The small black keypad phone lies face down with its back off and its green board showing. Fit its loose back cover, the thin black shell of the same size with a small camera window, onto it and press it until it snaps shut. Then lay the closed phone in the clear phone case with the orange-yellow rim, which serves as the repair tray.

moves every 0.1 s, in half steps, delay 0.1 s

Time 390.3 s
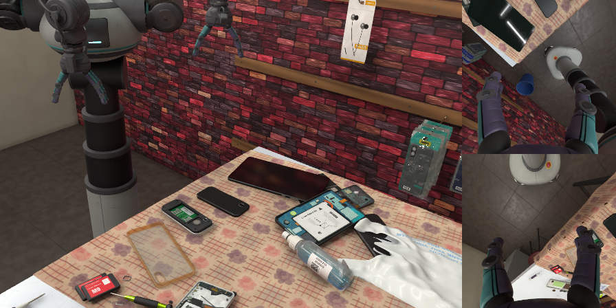C529 R424583459500600500600500509083t500450596i508549597m492549597e382509475 L495564482500600500400500491083t500550596i508451597m492451597e449496503

hold
L500506496498498499500t500496500i500504500m500504500
L501516487495496497500t500493500i500507500m500507500
L503536472490490494500t500490500i500510500m500510500
L505558456483484490500t500492501i500503501m500503501
L505566449478480487500t500485502i500511502m500511502
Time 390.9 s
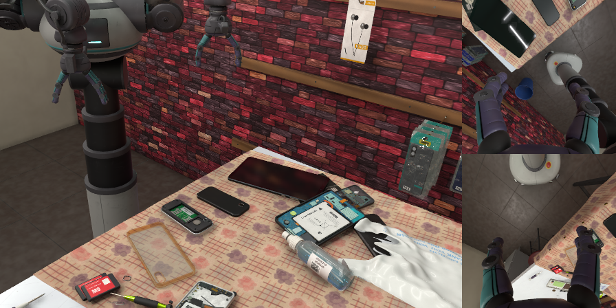C529 R424584459500600500600500509083t500450596i508549597m492549597e382509475 L495569478504600494401503485072t500542596i508459597m492459597e450497500

L505564449476478486500t500502500i500501500m500501500
L506562452476480486500t500501499i500502499m500502499
L505560454478480487500t500503498i500500498m500500498
L504556458479478485500t500491500i500506500m500506500
L506552464480480486500t500476498i500518500m500518500
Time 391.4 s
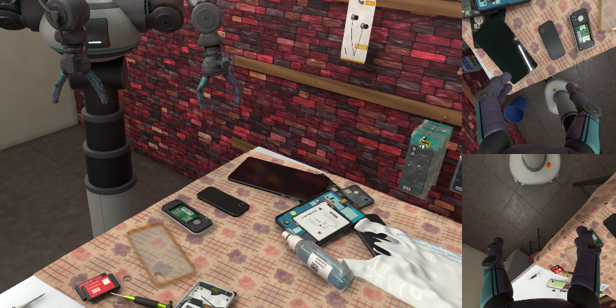C529 R424584459500600500600500509083t500450596i508549597m492549597e382509475 L497587464519595475407510465065t500539596i508463597m492463597e462500493

L506550464482482487500t500501500i500499500m500499500e648546510
L507552457479480485500t500507499e604568483
L505556454475478483500
L505560454474478484500i500495499m500495499
L506566455476478486500
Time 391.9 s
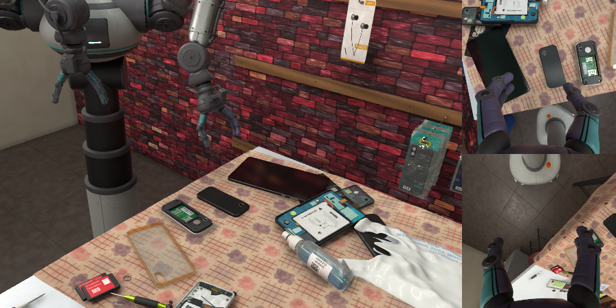C529 R424584459500600500600500509083t500450596i508549597m492549597e382509475 L498602452537585463417513445062t500537596i508464597m492464597e493513490

L507572457476478486500
L505574461478480487500
L502572466485486491500
L501562475491492495500
L502542485
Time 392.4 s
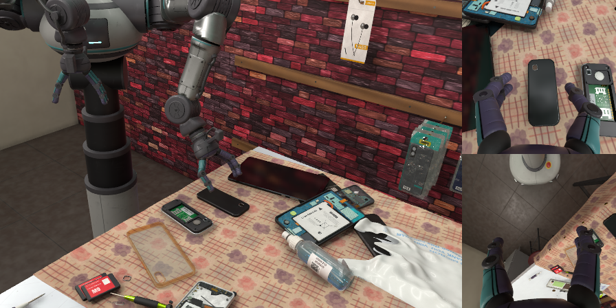C529 R424584459500600500600500509083t500450596i508549597m492549597e382509475 L499622441553573456429509430064t500538596i508463597m492463597e492537476

L502524492
hold
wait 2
L500500500
hold
L498502503
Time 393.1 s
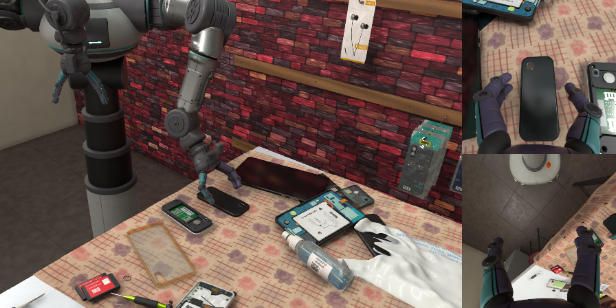C529 R424584459500600500600500509083t500450596i508549597m492549597e382509475 L500626440553572456430509429064t500538596i508463597m492463597e491544474

L497506505499502497500
L497508505
L497508505
L498508503
L499508502
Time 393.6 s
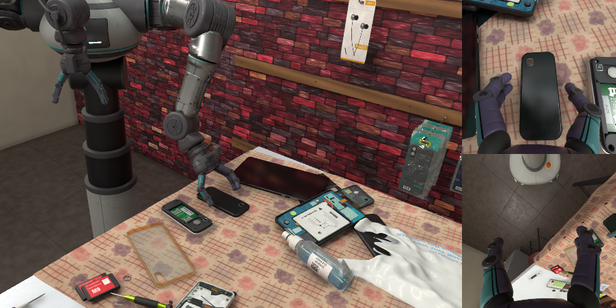C529 R424584459500600500600500509083t500450596i508549597m492549597e382509475 L499628441554571455429510430064t500538596i508463597m492463597e490545474

L500508500
L500506500
L500506500
L500506500
L500506500
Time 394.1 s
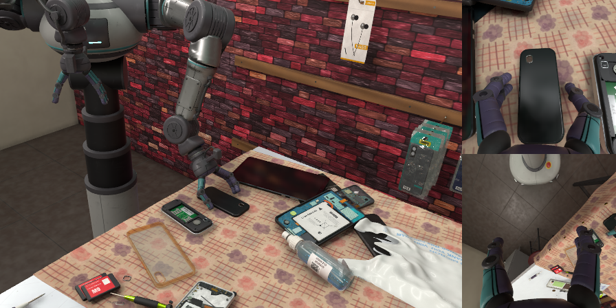C529 R424584459500600500600500509083t500450596i508549597m492549597e382509475 L499630441554571455429510430064t500538596i508463597m492463597e490547473

hold
L500500500
Lt500501500
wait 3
Lt500501500
hold
L501502503t500502500
L501504503t500499500i500502500m500502500
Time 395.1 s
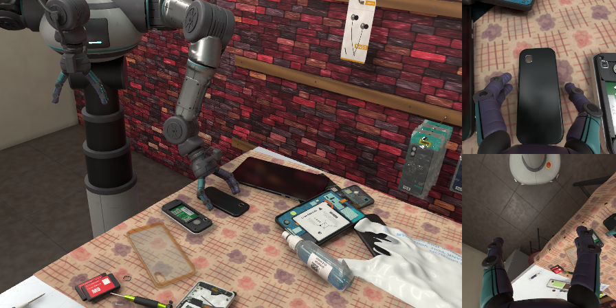C529 R424584459500600500600500509083t500450596i508549597m492549597e382509475 L499630440554571455429509430063t500538596i508463597m492463597e490547473

Lt500495500i500505500m500505500
L500504500i500505500m500505500
Li500505500m500505500
Li500505500m500505500
Li500505500m500505500
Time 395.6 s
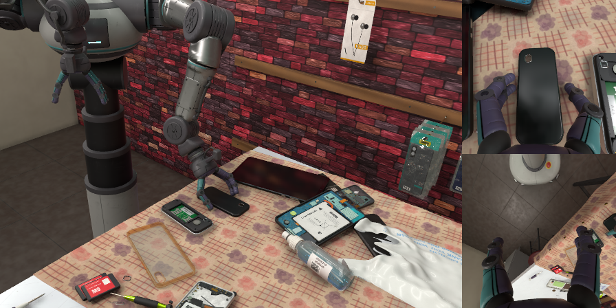C529 R424584459500600500600500509083t500450596i508549597m492549597e382509475 L499630440554571455429509430058t500537596i508467597m492467597e490548473

Lt500495500i500505500m500505500
Lt500494500i500505500m500505500
Lt500493500i500505500m500505500
Li500505500m500505500
Lt500493501i500505500m500505500
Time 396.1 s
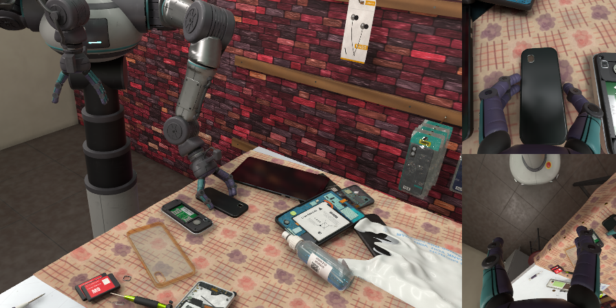C529 R424584459500600500600500509083t500450596i508549597m492549597e382509475 L499630440554571455429509430050t500535595i508474597m492472597e490548473

Li500505500
Lt500498501i500505500m500501500
Li500505500
Li500505500
Li500505500
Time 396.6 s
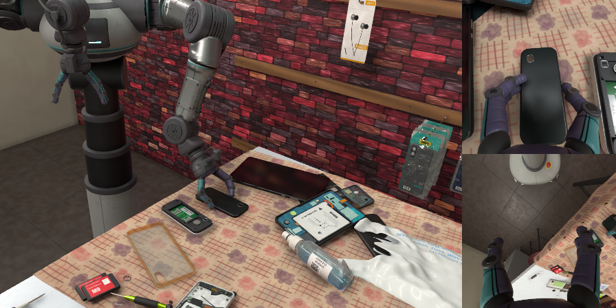C529 R424584459500600500600500509083t500450596i508549597m492549597e382509475 L499630441554571455429509430046t500533596i508481597m492472597e490548473

Li500505500
Li500505500
Li500505500
Li500505500
Li500505500
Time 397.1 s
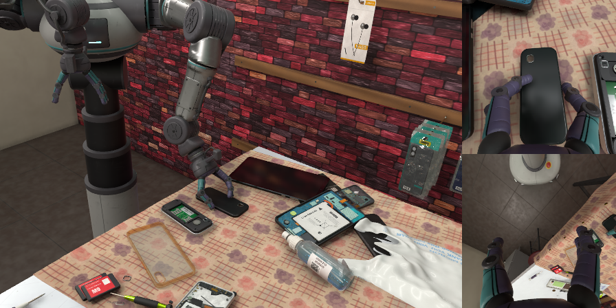C529 R424584459500600500600500509083t500450596i508549597m492549597e382509475 L499630441553571455429509430042t500534596i508487597m492472597e490548473

Li500505500
Li500505500
Li500505500
Li500505500
Lt500496500i500501499
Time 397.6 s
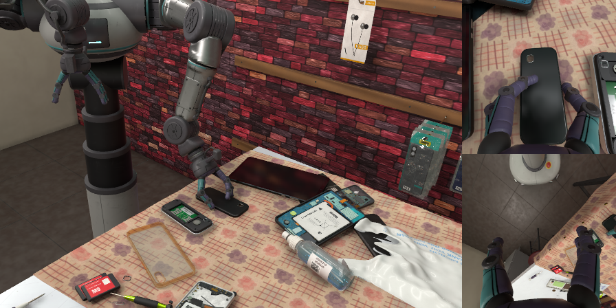C529 R424584459500600500600500509083t500450596i508549597m492549597e382509475 L499630441553571455429509430039t500534596i508494597m492472597e490548473

Lt500491500i500503498m500505500
Lt500487499i500505497m500509499
L502502501t500485499i500506497m500510499
L502492501i500506498m500512499
L500480500503502499500
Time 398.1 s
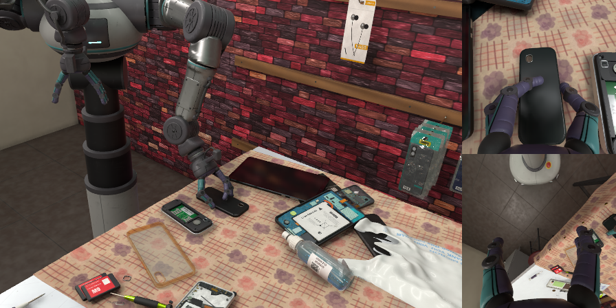C529 R424584459500600500600500509083t500450596i508549597m492549597e382509475 L499630441554572455429509430032t500530596i508501594m492471597e490548473

L495460490500508500500t500492499i500501500m500514498
L489448479500514500500t500496500i500497502m500511499
L488462477500512500500t500497500i500496502m500510499
L490482478500508500500
L492492486m500509499
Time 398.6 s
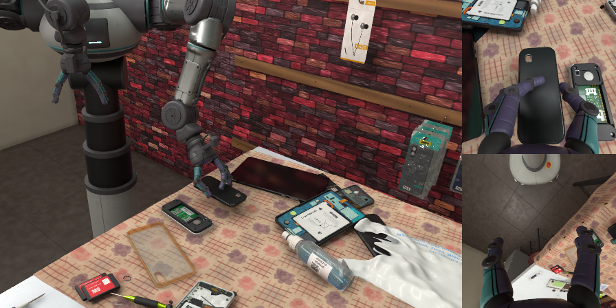C529 R424584459500600500600500509083t500450596i508549597m492549597e382509475 L497621436550572451424510436033t500530596i508500595m492471597e490539474

L496496495500502500500
L500500500
hold
hold
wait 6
L491500495
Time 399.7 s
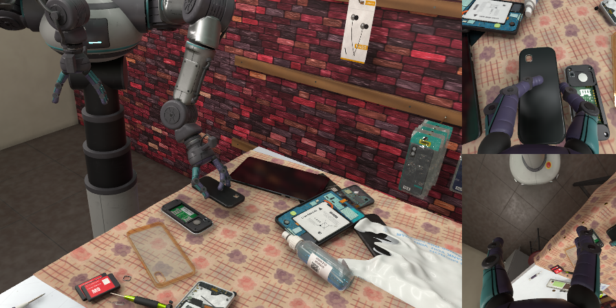C529 R424584459500600500600500509083t500450596i508549597m492549597e382509475 L496621435549572451423510437034t500530596i508499595m492471597e489539474

L479502488
L463506476
L450508467499502502500
L448508466
L457508471
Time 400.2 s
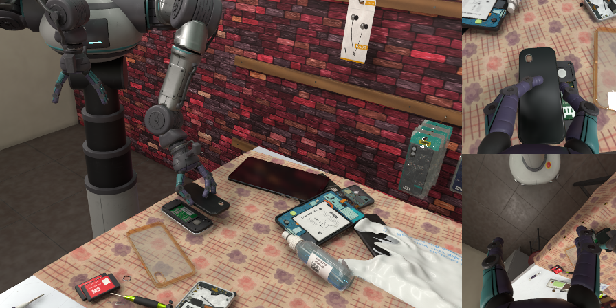C529 R424584459500600500600500509083t500450596i508549597m492549597e382509475 L487622429548572450422509438034t500530596i508499595m492471597e483541471

L469512479498502499500
L479516488
L490514494
L497510498
L500506500
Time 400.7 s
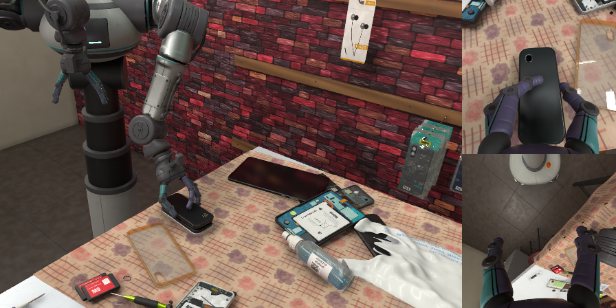C529 R424584459500600500600500509083t500450596i508549597m492549597e382509475 L481626425548572449422509439034t500530596i508499595m492471597e477546468

hold
hold
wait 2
L501502503
L501504503502498501500
L500506500
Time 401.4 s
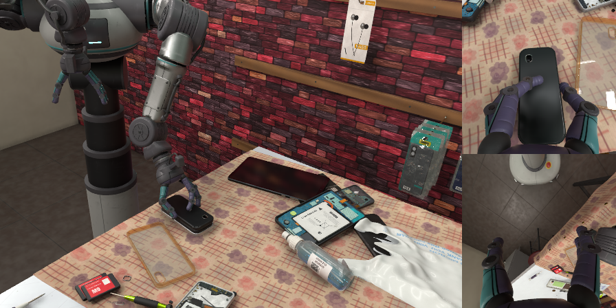C529 R424584459500600500600500509083t500450596i508549597m492549597e382509475 L481627426548572449422509439034t500530596i508499595m492471597e477547468

L500506500
L500506500
L500506500
L499506502
L499504502
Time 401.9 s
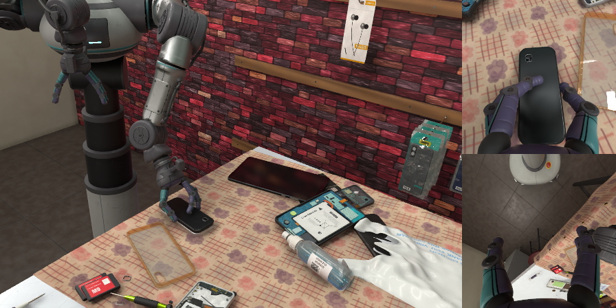C529 R424584459500600500600500509083t500450596i508549597m492549597e382509475 L481628425548572450422509438034t500530596i508499595m492471597e477548468

Lt500494500
Lt500493499i500501499m500510499
Lt500492499i500502499m500511499
Lt500491499i500503499m500512499
L500504500t500489499i500503498m500514498
L500506500
L501508503t500489499i500502499m500515498
L502510501
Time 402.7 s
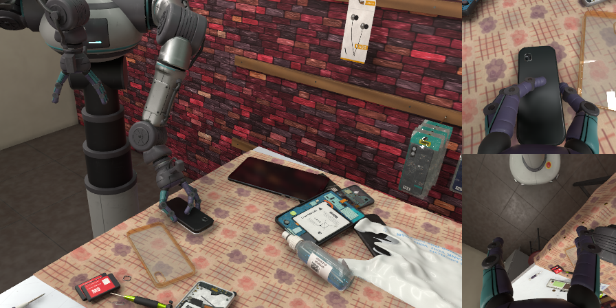C529 R424584459500600500600500509083t500450596i508549597m492549597e382509475 L481629425548572450422509438031t500529596i508503593m492471596e476549468

L502510501
L501510503
L501510503
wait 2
L498500499t500487499i500501500m500516498
L497486493502502501500
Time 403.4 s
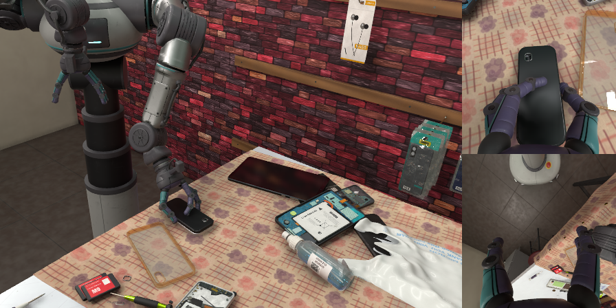C529 R424584459500600500600500509083t500450596i508549597m492549597e382509475 L481629425548572449422509438031t500529596i508503593m492471596e476550468

L490468478500510500500
L481456458500518500500t500491499i500499500m500516498
L470468433499526502500t500495500i500497502m500512499
L462486416499532502500i500496502
L465500423500526500500t500494499i500498501m500513499
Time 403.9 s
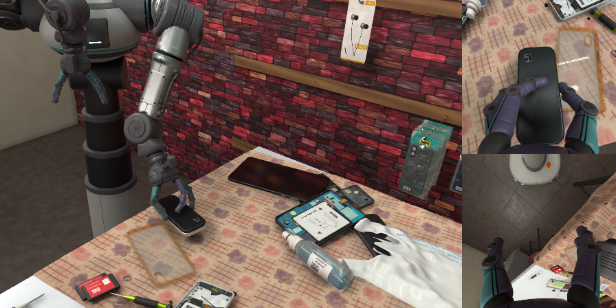C529 R424583459500600500600500509083t500450596i508549597m492549597e382509475 L477622416541572444415508448031t500529596i508503593m492471597e474546468

L471506440500516500500t500492499m500514499
L482510461t500490499i500502499m500514498
L492510479t500488499i500503499m500515498
L496506491t500486498i500503498
Lt500487498m500516497
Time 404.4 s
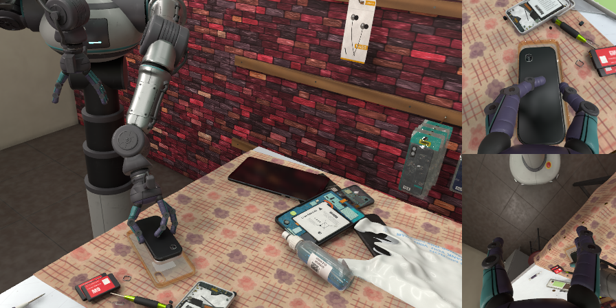C529 R424584459500600500600500509083t500450596i508549597m492549597e382509475 L470624402533572439409508460031t500530596i508502594m492472597e468555467

L499500502
hold
hold
L500502500
L500506500
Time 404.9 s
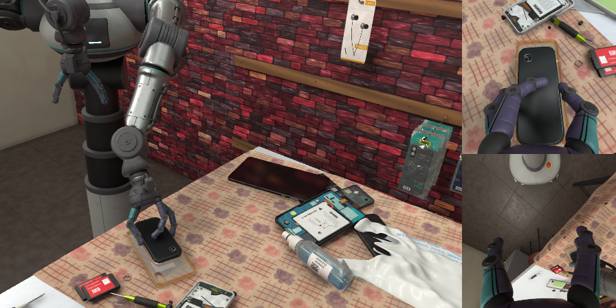C529 R424584459500600500600500509083t500450596i508549597m492549597e382509475 L470625401533572439409508460030t500529596i508504592m492471597e467556467

L500510500
L500512500501498498500
L499512502
L500508500500500500500
L500506500
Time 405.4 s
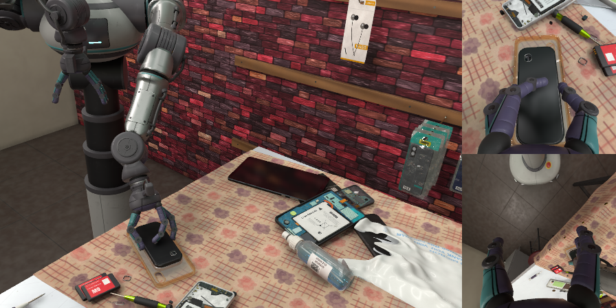C529 R424584459500600500600500509083t500450596i508549597m492549597e382509475 L470627401534572440409509459030t500529596i508504592m492471597e466559467

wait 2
Lt500491499m500513498
L500500500t500497500m500505500
Lt500501500m500499500
Li500499500
Lt500501500i500498500
Lt500501500m500499500
Lt500503500i500496501m500497500
Lt500506500i500489502m500492500
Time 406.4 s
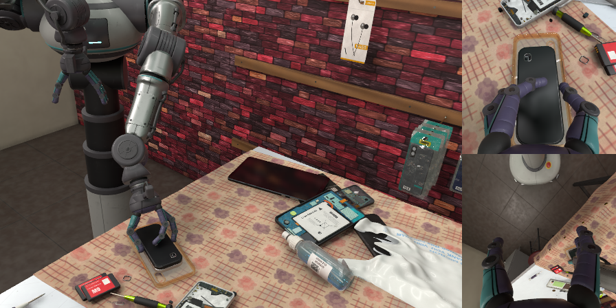C529 R424584459500600500600500509083t500450596i508549597m492549597e382509475 L470628401534572440409509460033t500531596i508503592m492469597e466560467

Lt500510500i500481504m500488500
Lt500512499i500478503m500486499
Lt500513499i500479502m500484498
Lt500514498i500482501m500482497
Lt500516498i500485501m500480497
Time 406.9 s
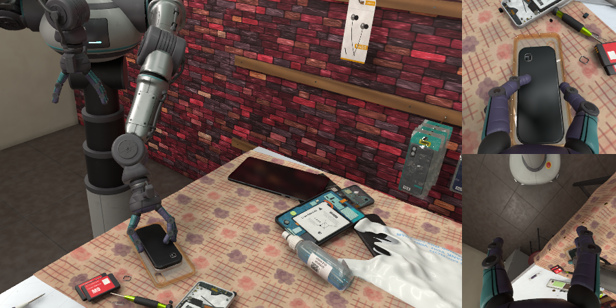C529 R424584459500600500600500509083t500450596i508549597m492549597e382509475 L470628401534572440409509460044t500531596i508482596m492469598e466560467

Lt500517497m500478496
L500500500t500518497m500477495
L500492500t500519496m500475494
L499482502t500509499m500486497
L497462505t500494500m500503499
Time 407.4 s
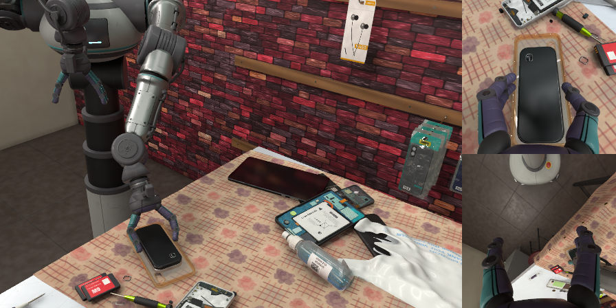C529 R424584459500600500600500509083t500450596i508549597m492549597e382509475 L470627401534573440409509460067t500541596i508468597m492457597e466559467

L495442509t500493502i500495500m500511502
L492428514t500496501m500509502
L489424519
L490442517
L496464511
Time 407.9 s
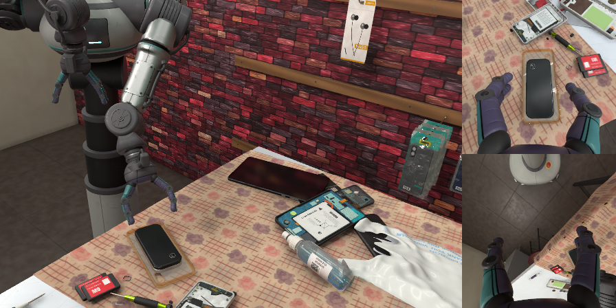C529 R424584459500600500600500509083t500450596i508549597m492549597e382509475 L468612404534572440409509460065t500539596i508464597m492461597e469542467

L497482505t500499500
L499494502
hold
hold
hold
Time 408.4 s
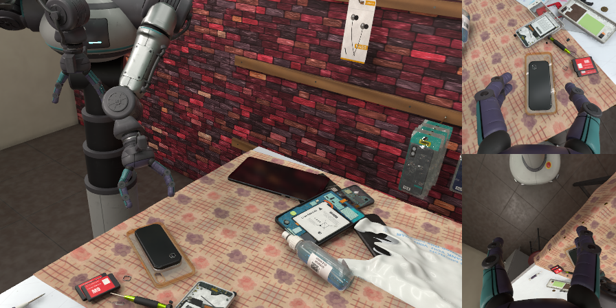C529 R424584459500600500600500509083t500450596i508549597m492549597e382509475 L467607406534572440409509460064t500538596i508463597m492462597e470538468

hold
hold
hold
hold
hold
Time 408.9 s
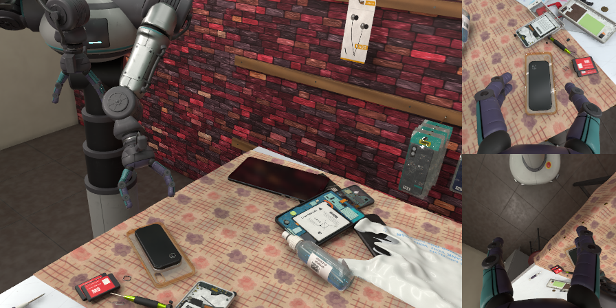C529 R424584459500600500600500509083t500450596i508549597m492549597e382509475 L467607406534572440409509460064t500538596i508463597m492462597e470538468

done
